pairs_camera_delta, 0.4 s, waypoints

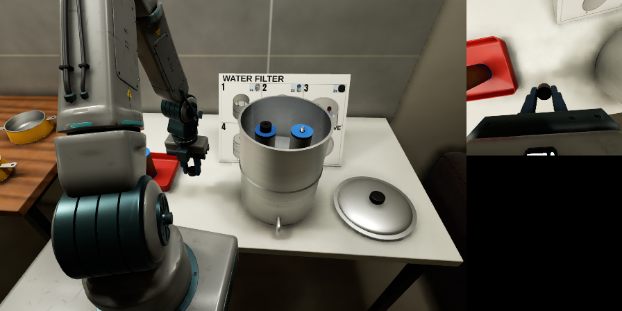R -123 43 823, 4 73 68, 98 12 -18, 28. Base. Camera 679, -4 -73 -68

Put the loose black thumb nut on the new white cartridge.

position x=-5 y=-112 z=-105 rotation rx=-0.1 ry=-1.1 rz=-1.0 grip=-6 | base forward=+0 left=+0 turn_left=+0.0
